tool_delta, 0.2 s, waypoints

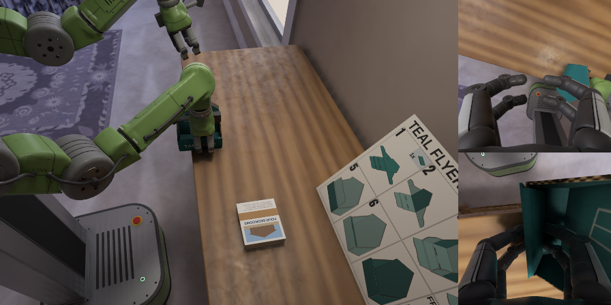R -68 647 561, 0 99 11, -11 -11 99, 27, tips 17 -22 146, 18 21 146, -18 22 148, -18 -21 147. L -117 453 748, 20 98 7, 43 -2 -90, 23, tips 19 19 130, 18 -19 130, -18 -19 131, -18 19 130. Base. Camera 1406, 1 78 63, 100 -1 0

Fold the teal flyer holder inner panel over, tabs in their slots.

R500499501500501500501t501500499i500499500m500500500r500501499 L500500500500500500501t500500501i500500501m500500499r500500499
